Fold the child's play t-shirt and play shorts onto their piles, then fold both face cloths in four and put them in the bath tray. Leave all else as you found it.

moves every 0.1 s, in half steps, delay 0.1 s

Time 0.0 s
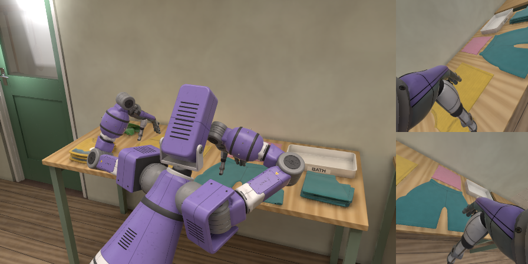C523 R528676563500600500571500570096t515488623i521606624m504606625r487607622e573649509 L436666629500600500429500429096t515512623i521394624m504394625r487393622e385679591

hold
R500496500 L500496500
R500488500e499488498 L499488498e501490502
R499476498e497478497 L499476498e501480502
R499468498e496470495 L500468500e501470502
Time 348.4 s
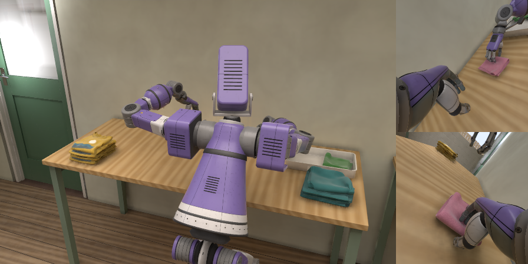C523 R564715685489599511413486548041t515518624i521574625m504575625r487576622e614666602 L488670693500600500425500434034t515478625i521429625m504429625r487428622e419639627

Ri500501500
Rm500501501
Ri500502500
hold
Rt500502500i500499500m500499500r500498500
R500508500498500501500t500505500r500494500
R497508500500500503500t500502500m500498500r500498500
R496508501501500504500i500501500m500500501r500496500
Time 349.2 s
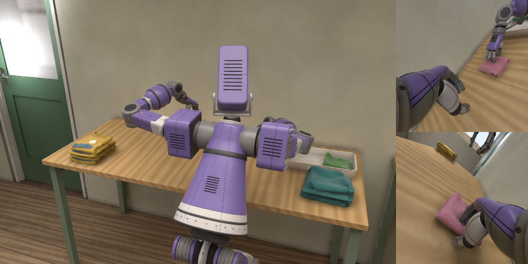C523 R564715685488599511414484548037t515521624i521573625m504574625r487573622e614667601 L488670693500600500425500434034t515478625i521429625m504429625r487428622e419639627

R496508501501500504500t500505499i500498500m500499500r500496500
R494508502501500504500t501512498i500495500m500498500
Rt501513498i500494500
R496508501503500503500t501515497i500492499m500496500r500498500
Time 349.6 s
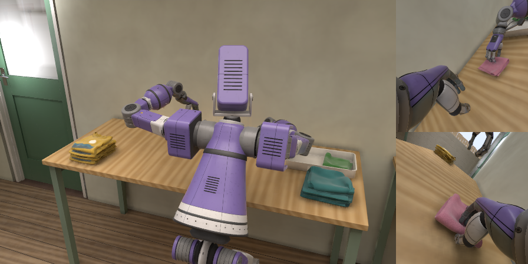C523 R563715686484598513414480547026t515528623i521569625m504570624r487569622e614668601 L488670693500600500425500434034t515478625i521429625m504429625r487428622e419639627

R496508501503500503500t501514496i500491498m500496499r500497500
R497506503501500504500t501511497i500491498m500495500r500496500
R497506503501500504500t501507498i500492498m500496500r500496500
R497506500t501506498m500496500
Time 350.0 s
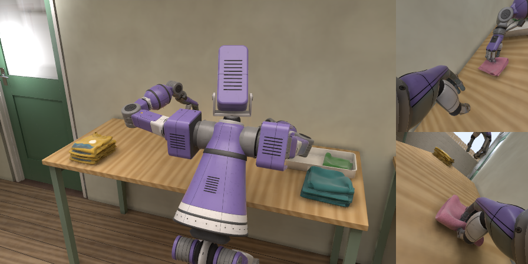C523 R562715686481597515415476547010t516540621i521564624m504565624r487565621e613670600 L488670693500600500425500434034t515478625i521429625m504429625r487428622e419639627

R496506501501500504500t501507498i500493499r500497500
R496506501501498504500t501508498i500493499m500497500
R497506500501498504500i500492499m500497500r500498500
R499506498501500502500i499492498m500496500r500498500
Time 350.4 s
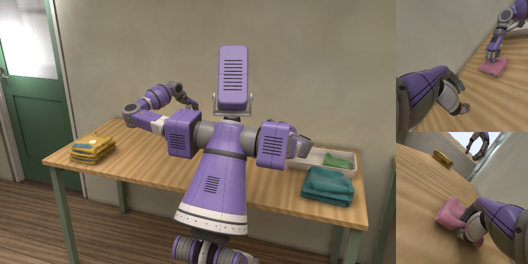C523 R561715687478596516416473546008t516540621i521563624m504563624r487562621e613671600 L488670693500600500425500434034t515478625i521429625m504429625r487428622e419639627

Rt501510497i499491497m500495499r500497500
hold
Ri500491497
Rt501511496r500498500
hold
Ri500490497
hold
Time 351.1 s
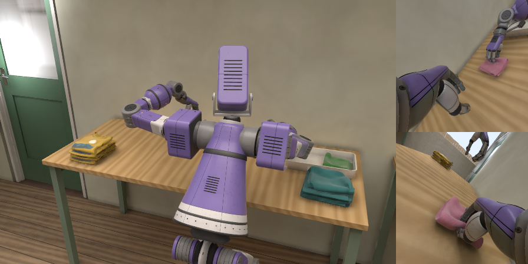C523 R561715687477596517416472546007t516540622i521562625m504562625r487559622e613672600 L488670693500600500425500434034t515478625i521429625m504429625r487428622e419639627

hold
Rm501495499
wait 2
R500500500m500495498r500498499
R498492501
R498484501
R498476501
R498468501
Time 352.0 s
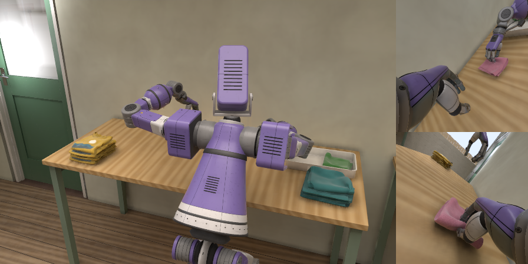C523 R560713687478596517416472546006t516540622i521562625m504561625r487558621e614671600 L488670693500600500425500434034t515478625i521429625m504429625r487428622e419639627

R497464503
R495468504
R494472502e502480506
R496476501
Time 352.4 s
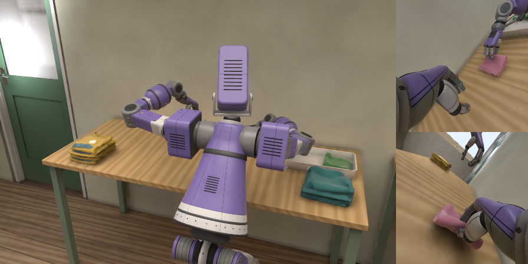C523 R560706687478596517416472546006t516540622i521562625m504561625r487558621e614667601 L488670693500600500425500434034t515478625i521429625m504429625r487428622e419639627

R497482503
R498490501
Rr500499500
R500500500
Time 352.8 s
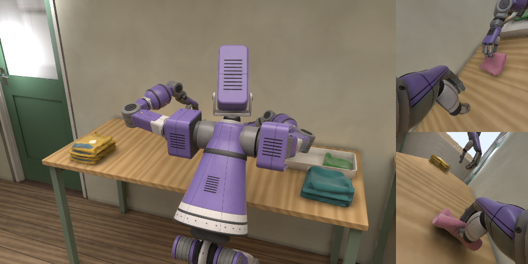C523 R559702688478596517416472546006t516540622i521562625m504561625r487558621e615665602 L488670693500600500425500434034t515478625i521429625m504429625r487428622e419639627

hold
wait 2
R506482500498504501500
R508466501500508503500
R513458500501508504500
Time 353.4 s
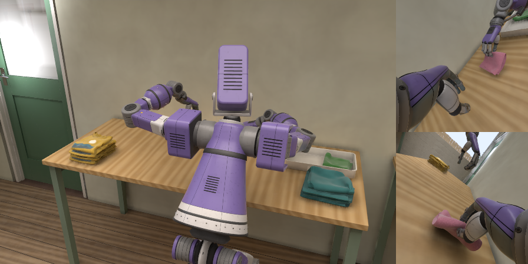C523 R560700688477596517417472548006t516540622i521562625m504561625r487558622e615664601 L488670693500600500425500434034t515478625i521429625m504429625r487428622e419639627

R516458497500510503500
R520456496500512503500
R520456496501512504500
R523464496501514504500t501511496e527476485
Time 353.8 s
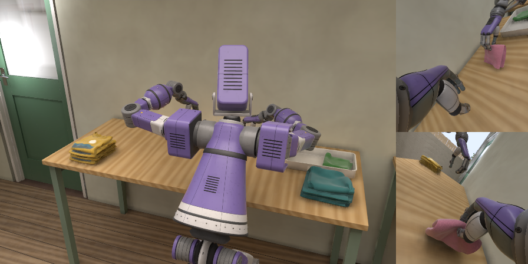C523 R563690687477595519422470555006t516540622i521562625m504561625r487558621e620660599 L488670693500600500425500434034t515478625i521429625m504429625r487428622e419639627

R526472496501516502500e527478482
R530478495501518502500i499490497
R534478497500520503500
R537478497500520503500
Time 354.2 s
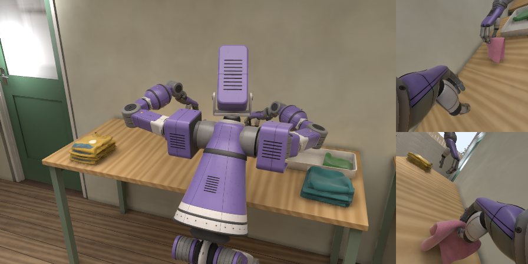C523 R570684687478595523430468564006t515540622i521562625m504561625r487558621e625656595 L488670693500600500425500434034t515478625i521429625m504429625r487428622e419639627

R539480496501520502500t502512496
R544480493501524502500i500490497
R549482489501524502500m500495498
R556482491501526502500i500489496r500499500
